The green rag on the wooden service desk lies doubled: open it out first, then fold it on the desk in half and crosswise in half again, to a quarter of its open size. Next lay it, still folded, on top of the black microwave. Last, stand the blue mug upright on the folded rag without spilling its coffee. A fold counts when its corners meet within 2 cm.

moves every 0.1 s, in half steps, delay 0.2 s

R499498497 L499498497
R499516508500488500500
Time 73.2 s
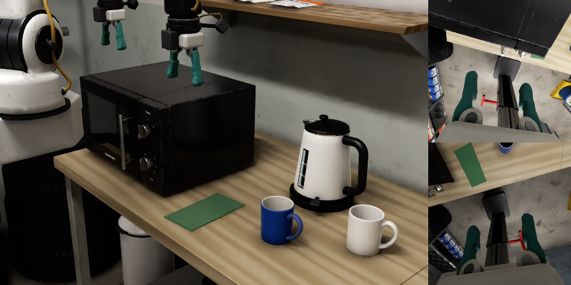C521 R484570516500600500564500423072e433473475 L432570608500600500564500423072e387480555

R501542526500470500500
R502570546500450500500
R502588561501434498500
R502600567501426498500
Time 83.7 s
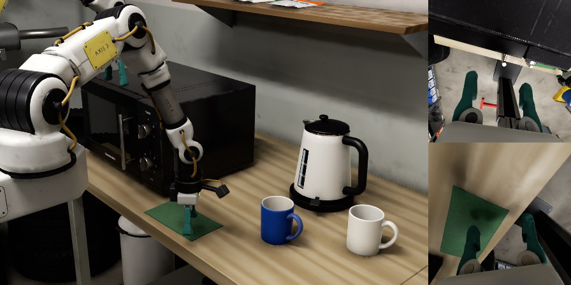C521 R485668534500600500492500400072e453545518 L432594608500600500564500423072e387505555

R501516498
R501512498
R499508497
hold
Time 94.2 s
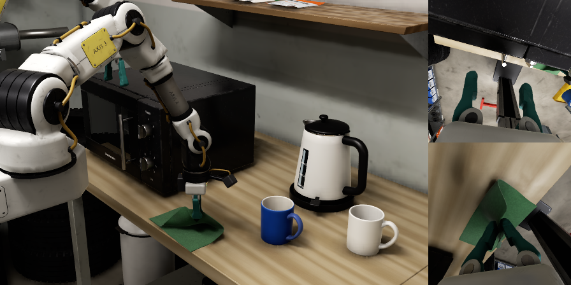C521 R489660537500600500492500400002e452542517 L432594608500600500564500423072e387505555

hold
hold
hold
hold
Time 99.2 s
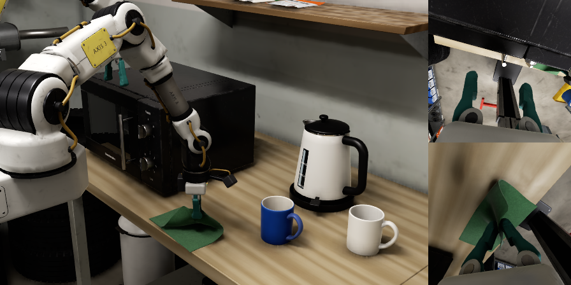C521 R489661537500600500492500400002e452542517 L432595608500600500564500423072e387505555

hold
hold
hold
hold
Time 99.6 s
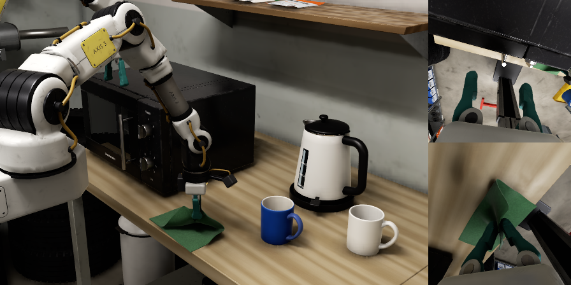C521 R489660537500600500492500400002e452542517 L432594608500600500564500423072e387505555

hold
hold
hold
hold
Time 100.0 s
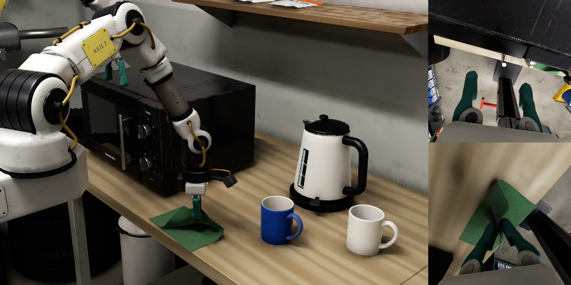C521 R489660537500600500492500400003e452542517 L432595608500600500564500423072e387505555

hold
hold
hold
hold
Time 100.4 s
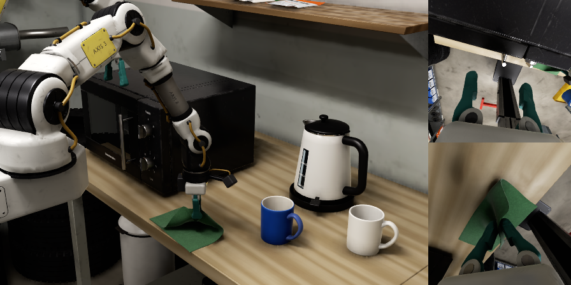C521 R489661537500600500492500400003e452542517 L432595608500600500564500423072e387505555

hold
hold
hold
hold
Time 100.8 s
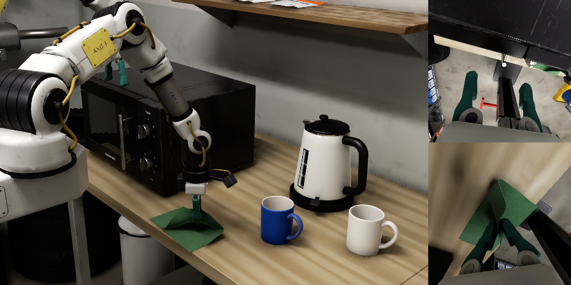C521 R489660537500600500492500400003e452542517 L432595608500600500564500423072e387505555

hold
hold
hold
hold
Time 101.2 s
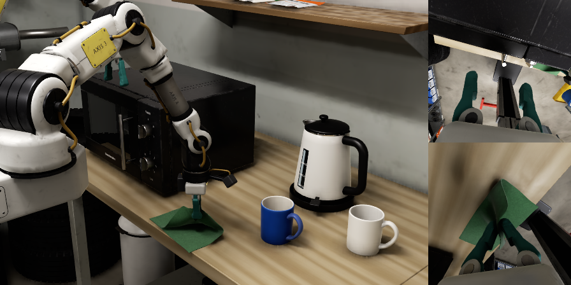C521 R489661537500600500492500400003e452542517 L432595608500600500564500423072e387505555

hold
hold
hold
hold
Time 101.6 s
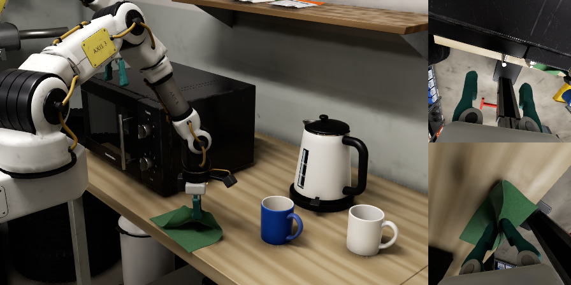C521 R489660537500600500492500400003e452542517 L432594608500600500564500423072e387505555

hold
hold
hold
hold
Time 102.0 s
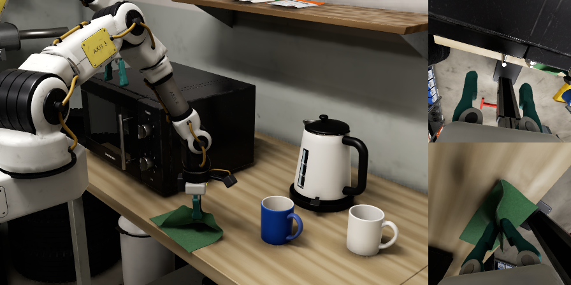C521 R489661537500600500492500400003e452542517 L432595608500600500564500423072e387505555

hold
hold
R498490510499520497500
R498478523496542494500
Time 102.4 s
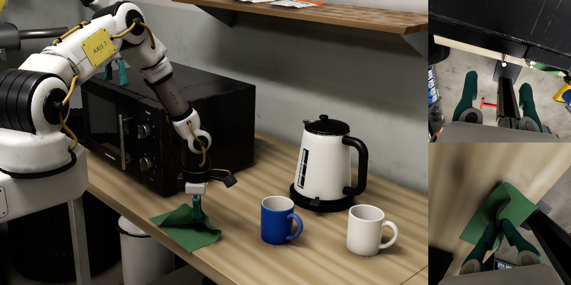C521 R489660537500600500492500400003e452542517 L432594608500600500564500423072e387505555

R495470535495558492500
R497470537495564492500
R501474537497566492500
R509480533500566496500
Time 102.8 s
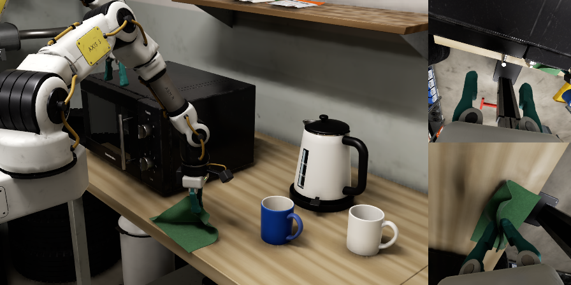C521 R488656542503600497464498407003e442543521 L432595608500600500564500423072e387505555

R525492529506566502500
R541506522512564509500
R553512518518564515500
R556514515521562519500
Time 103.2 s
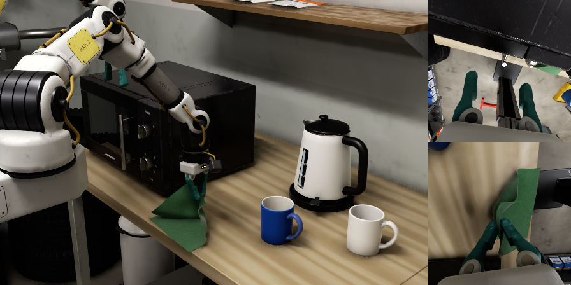C521 R491654549502600495426499432003e442548523 L432595608500600500564500423072e387505555

R559514514520560520500e586532466
R559512514521556523500e597532453
R566514517526546516500e588534448
R570518518528532504500e566540457
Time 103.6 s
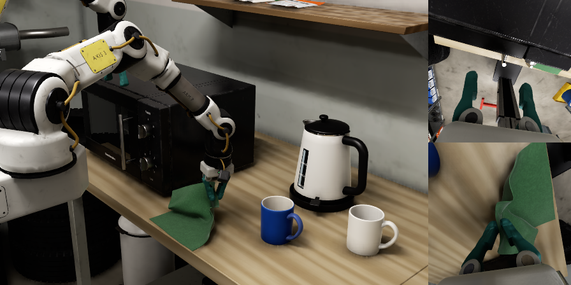C521 R502657553490599509405493468003e458555517 L432595608500600500564500423072e387504555

R571526523524522481500
R565530527519516462500
R554532527511516455500
R541526522506518457500
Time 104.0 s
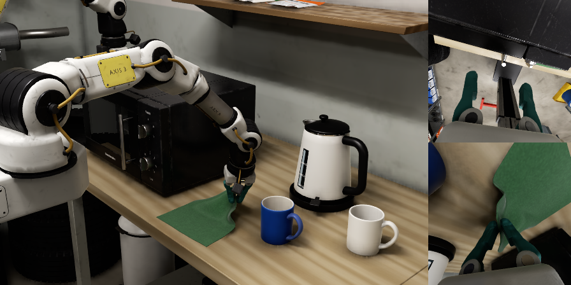C521 R516662557495596526401498488003e466562512 L433594608500600500564500423072e387504555

R523512513502512471500
R509504504
hold
hold
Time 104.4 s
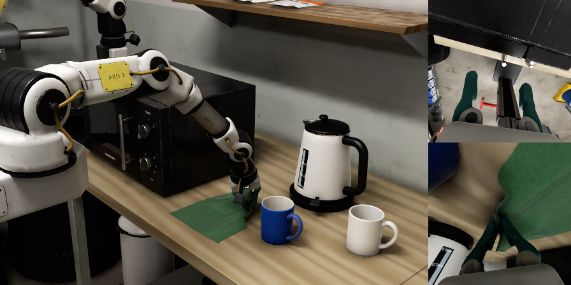C521 R523666561520594528402521497003e463565515 L432595608500600500564500423072e387504555

hold
hold
hold
hold
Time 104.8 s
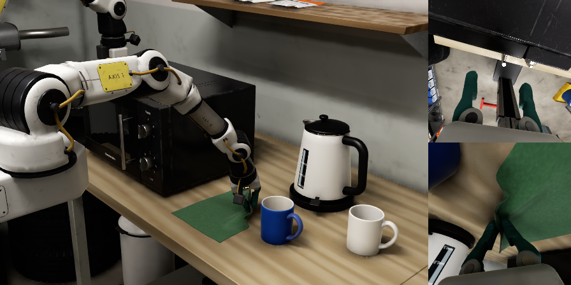C521 R523666561520594529402522497003e463565515 L432595608500600500564500423072e387504555

hold
hold
hold
hold
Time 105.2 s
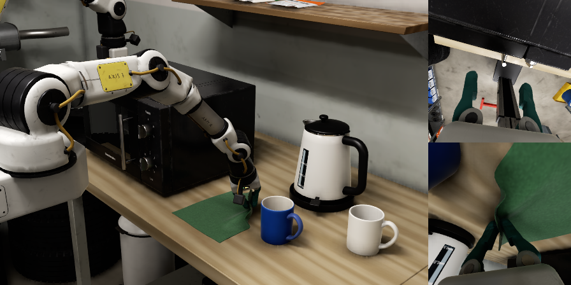C521 R523666561520594529402522497003e463565515 L432595608500600500564500423072e387504555

hold
hold
hold
hold
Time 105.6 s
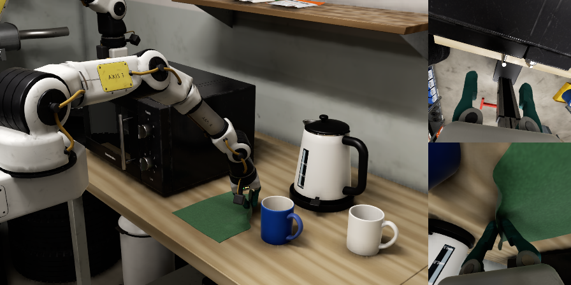C521 R523666561520594529403522497003e463565515 L432595608500600500564500423072e387504555

hold
hold
hold
hold
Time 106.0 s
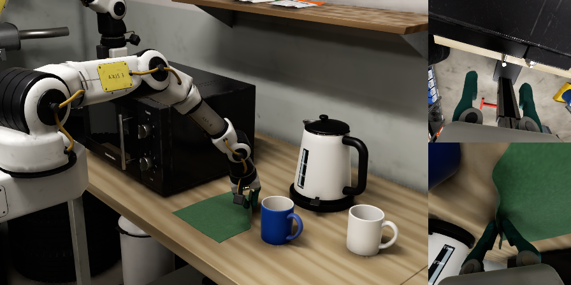C521 R523666561520594529402522497003e463565514 L432594608500600500564500423072e387504555

hold
hold
hold
hold
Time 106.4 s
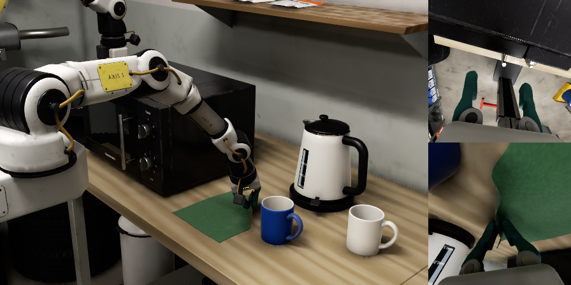C521 R523666561520594528402522497003e463565515 L432595608500600500564500423072e387504555

hold
hold
hold
hold
hold
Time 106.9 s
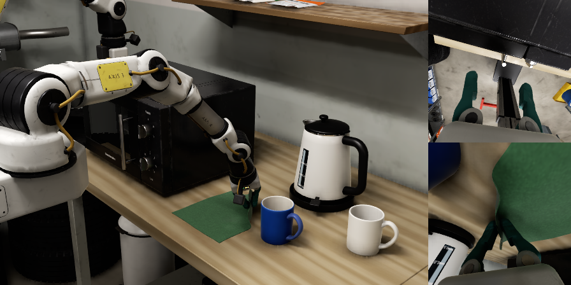C521 R523666561520594529402522497003e463565515 L432595608500600500564500423072e387504555

hold
hold
hold
hold
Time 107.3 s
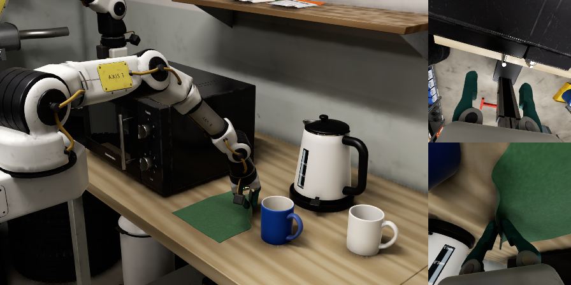C521 R523666561520594529403522497003e463565515 L432594608500600500564500423072e387504555

hold
hold
hold
hold
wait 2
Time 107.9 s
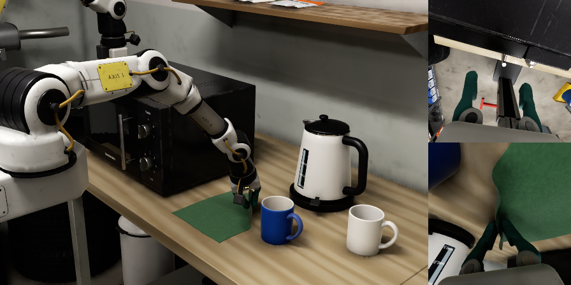C521 R523666561520594529403522497003e463565515 L432594608500600500564500423072e387504555

hold
hold
hold
hold
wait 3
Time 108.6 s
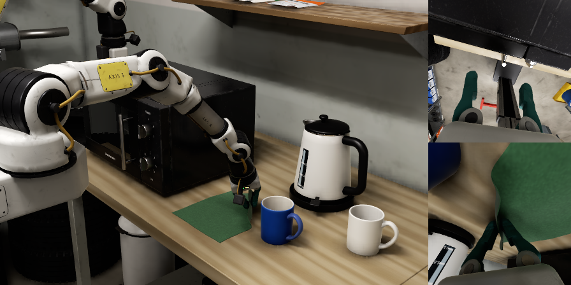C521 R523666561520594529402522497003e463565515 L432595608500600500564500423072e387504555

hold
hold
hold
hold
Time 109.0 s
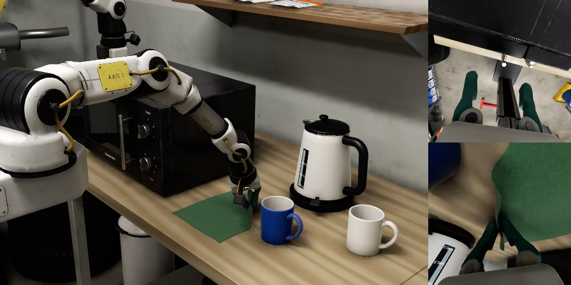C521 R523666561520594529402522497003e463565515 L432595608500600500564500423072e387504555

hold
hold
hold
hold
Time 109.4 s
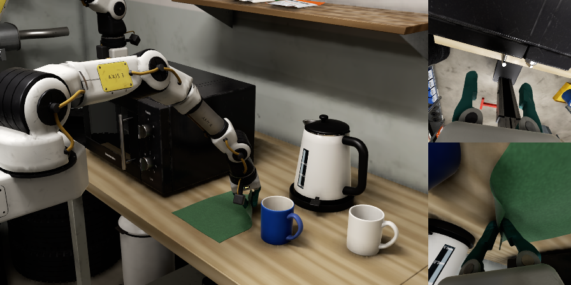C521 R523666561520594529403522497003e463565515 L432595608500600500564500423072e387504555

hold
hold
hold
hold
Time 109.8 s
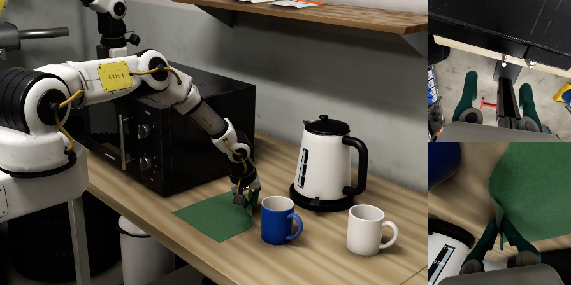C521 R523666561520594528403522497003e463565515 L432595608500600500564500423072e387504555

hold
hold
hold
hold
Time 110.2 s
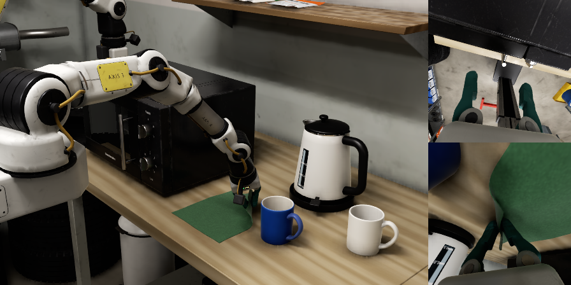C521 R523666561520594529402522497003e463565514 L432595608500600500564500423072e387504555

hold
hold
hold
hold
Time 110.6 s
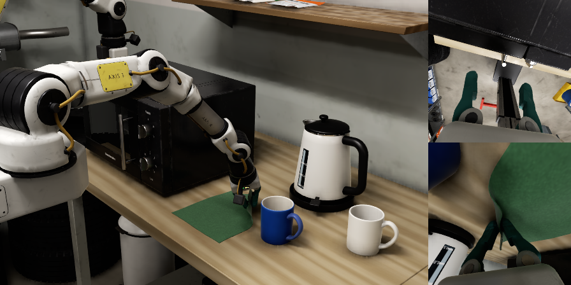C521 R523666561520594529402522497003e463565515 L432595608500600500564500423072e387504555

hold
hold
hold
hold
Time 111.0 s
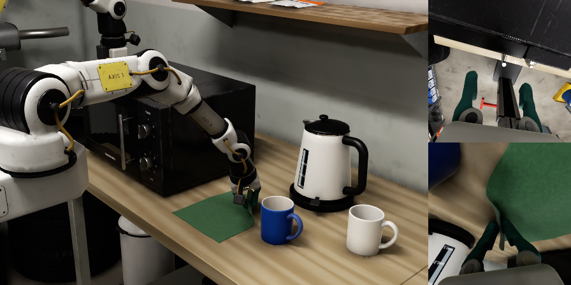C521 R523666561520594528402522497003e463565515 L432595608500600500564500423072e387504555

hold
hold
hold
hold
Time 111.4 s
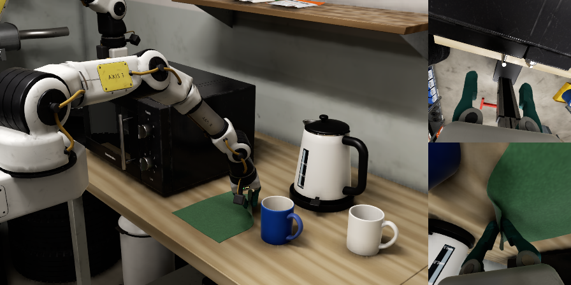C521 R523666561520594529402522497003e463565515 L432595608500600500564500423072e387504555

hold
hold
hold
hold
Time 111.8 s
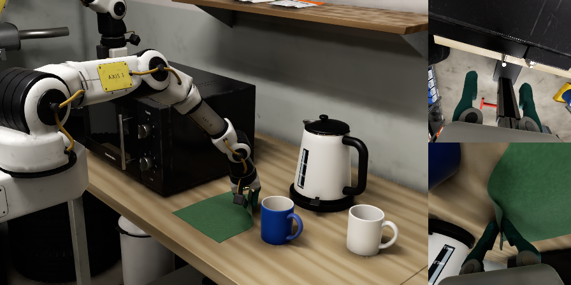C521 R523666561520594529402522497003e463565515 L432595608500600500564500423072e387504555

hold
hold
hold
hold
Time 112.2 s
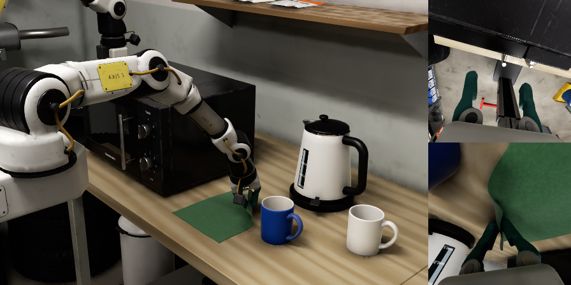C521 R523666561520594529402522497003e463565515 L432595608500600500564500423072e387504555

hold
hold
hold
hold
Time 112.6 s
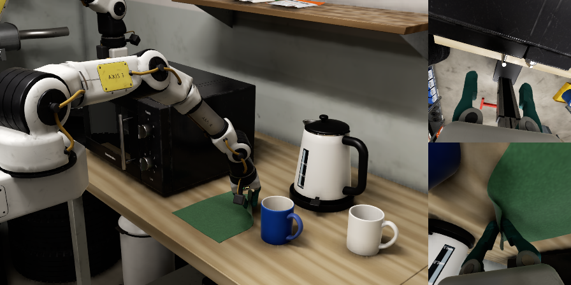C521 R523666561520594529402522497003e463565515 L432595608500600500564500423072e387504555

hold
hold
hold
hold
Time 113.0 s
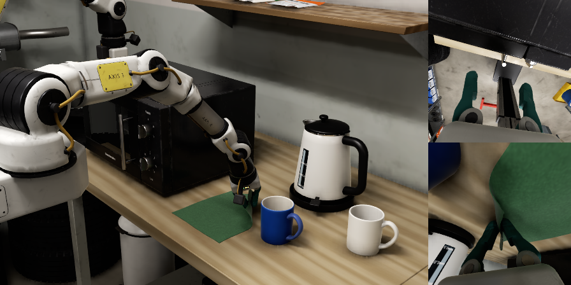C521 R523666561520594529402522497003e463565515 L432595608500600500564500423072e387504555

hold
hold
hold
hold
hold
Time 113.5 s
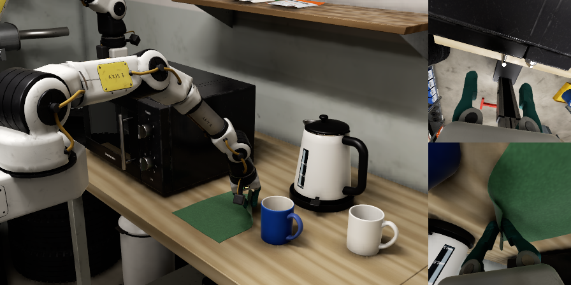C521 R523666561520594528402522497003e463565515 L432595608500600500564500423072e387504555

hold
hold
hold
hold
hold
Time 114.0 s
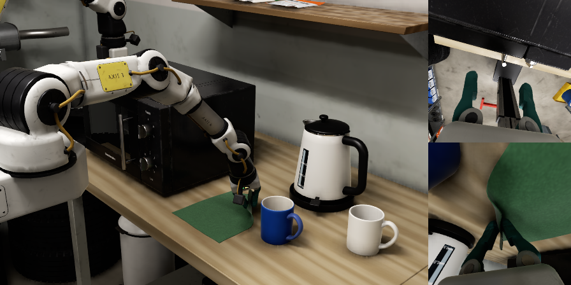C521 R523666561520594528402522497003e463565515 L432594608500600500564500423072e387504555

hold
hold
hold
hold
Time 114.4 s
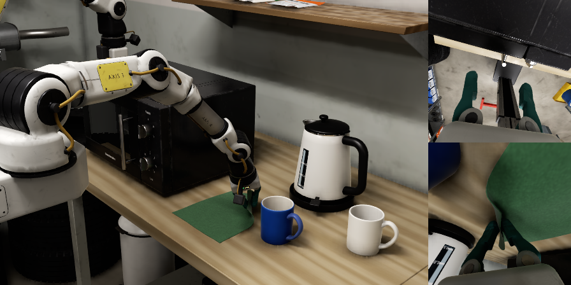C521 R523666561520594529402522497003e463565515 L432595608500600500564500423072e387504555

hold
hold
hold
hold
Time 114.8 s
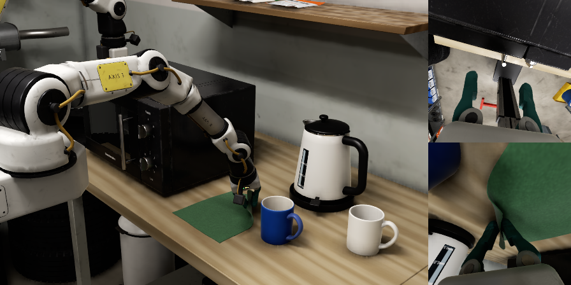C521 R523666561520594529402522497003e463565514 L432595608500600500564500423072e387504555

hold
hold
hold
hold
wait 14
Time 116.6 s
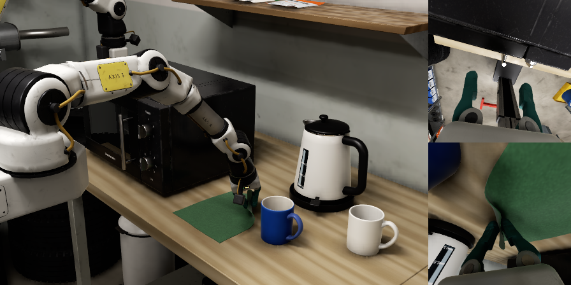C521 R523666561520594529402522497002e463565515 L432595608500600500564500423072e387504555

hold
hold
hold
hold
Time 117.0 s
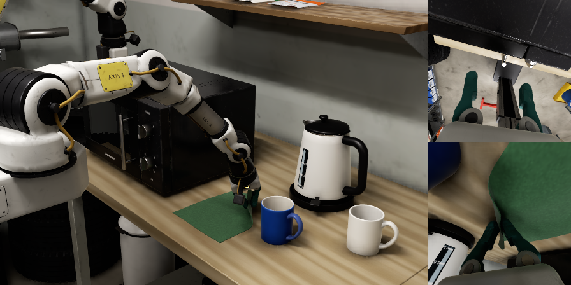C521 R523666561520594529402522497002e463565515 L432595608500600500564500423072e387504555

hold
hold
hold
hold
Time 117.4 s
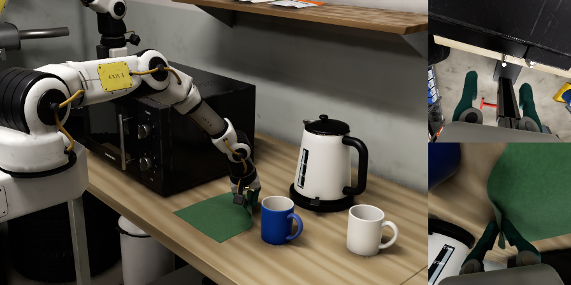C521 R523666561520594529402522497002e463565514 L432595608500600500564500423072e387504555

hold
hold
hold
hold
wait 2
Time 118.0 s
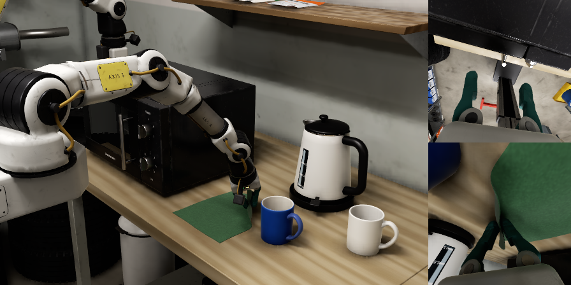C521 R523666561520594529402522497003e463565515 L432594608500600500564500423072e387504555

hold
hold
hold
hold
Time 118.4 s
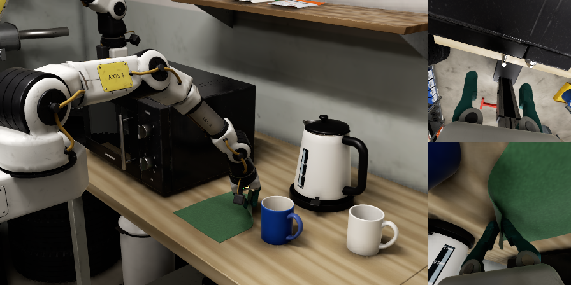C521 R523666561520594528402522497002e463565515 L432595608500600500564500423072e387504555

hold
R499498497
hold
hold
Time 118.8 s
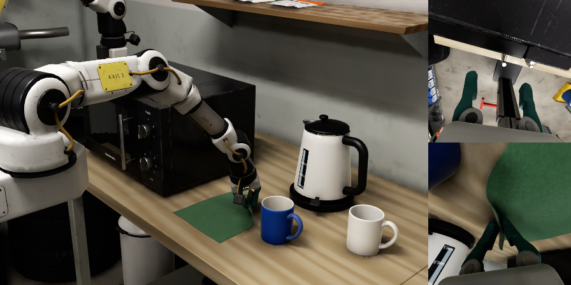C521 R523666561520594529402522497003e463565514 L432595608500600500564500423072e387504555

hold
hold
hold
hold
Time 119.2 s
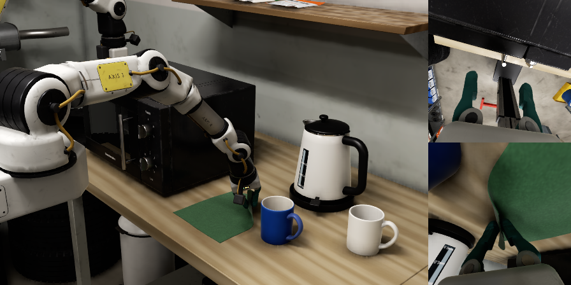C521 R523666561520594528402522497002e463565514 L432595608500600500564500423072e387504555

hold
hold
hold
hold
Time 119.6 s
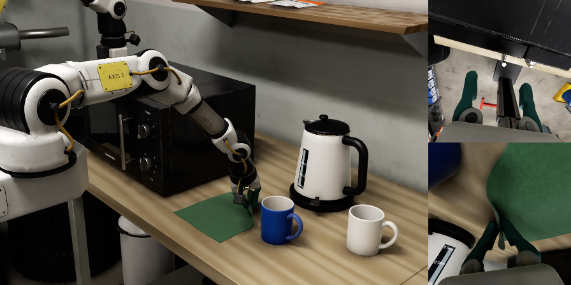C521 R523666561520594529402522497002e463565514 L432595608500600500564500423072e387504555

hold
hold
hold
hold
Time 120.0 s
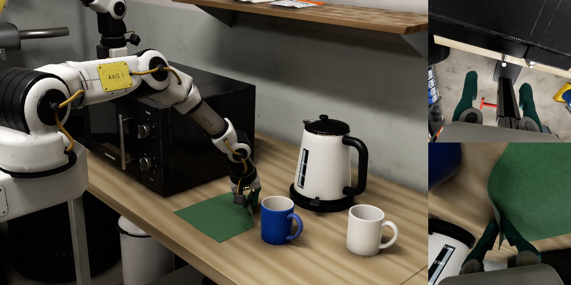C521 R523666561520594529403522497002e463565514 L432595608500600500564500423072e387504555

hold
hold
hold
hold
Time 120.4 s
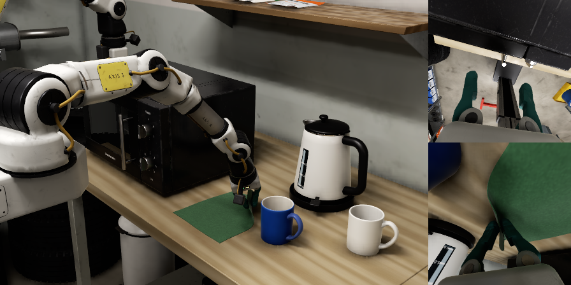C521 R523666561521594529403522497003e463565514 L432594608500600500564500423072e387504555

hold
hold
hold
hold
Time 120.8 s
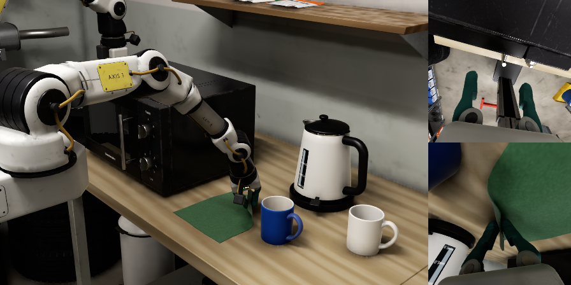C521 R523666561520594529402522497002e463565514 L432595608500600500564500423072e387504555

hold
hold
hold
hold
